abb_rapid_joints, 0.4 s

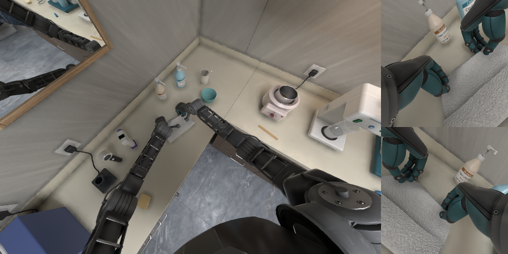R joints 27 13 -29 63 32 -46 -12, 634 -141 899, 2 3 -100, 89 45 3, 5, tips 16 39 123, 21 58 124, 4 59 124, -12 56 122. L joints 34 4 -58 62 -3 -57 63, 598 -8 898, 4 -2 -100, -100 -5 -3, 7, tips 16 -36 123, 21 -57 125, 4 -59 125, -12 -54 122. Torso joints 556. Base. Camera 213 -24 1696, 36 -16 -92, -41 -91 0
T_ROB_R: MoveAbsJ [27.5,12.9,-28.8,63.2,31.8,-45.5,-11.8], vmax, fine, tool0;
T_ROB_R: g_MoveTo 4.6;
T_ROB_R: Set_thumb [16.0,38.7,122.7];
T_ROB_R: Set_index [21.2,57.6,124.4];
T_ROB_R: Set_middle [3.9,59.0,124.5];
T_ROB_R: Set_ring [-12.1,55.6,121.6];
T_ROB_L: MoveAbsJ [34.5,3.8,-57.9,62.2,-2.6,-57.4,62.5], vmax, fine, tool0;
T_ROB_L: g_MoveTo 7.2;
T_ROB_L: Set_thumb [15.7,-35.7,123.5];
T_ROB_L: Set_index [20.8,-56.8,124.7];
T_ROB_L: Set_middle [3.7,-58.9,124.5];
T_ROB_L: Set_ring [-12.3,-53.8,121.5];
Set_torso [555.8];
Set_base [0.0,0.0,0.0];

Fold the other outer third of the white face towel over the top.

T_ROB_R: MoveAbsJ [27.3,12.9,-28.9,63.5,31.2,-45.7,-11.3], vmax, fine, tool0;
T_ROB_R: g_MoveTo 8.9;
T_ROB_R: Set_thumb [15.6,35.4,123.7];
T_ROB_R: Set_index [21.2,58.4,125.3];
T_ROB_R: Set_middle [3.9,59.0,125.5];
T_ROB_R: Set_ring [-12.1,54.4,121.6];
T_ROB_L: MoveAbsJ [34.4,3.8,-58.0,62.3,-2.8,-57.3,62.7], vmax, fine, tool0;
T_ROB_L: g_MoveTo 8.8;
T_ROB_L: Set_thumb [15.3,-34.2,124.1];
T_ROB_L: Set_index [20.7,-56.7,124.8];
T_ROB_L: Set_middle [3.6,-58.9,125.0];
T_ROB_L: Set_ring [-12.3,-52.8,121.5];
Set_base [-0.1,-0.1,0.0];
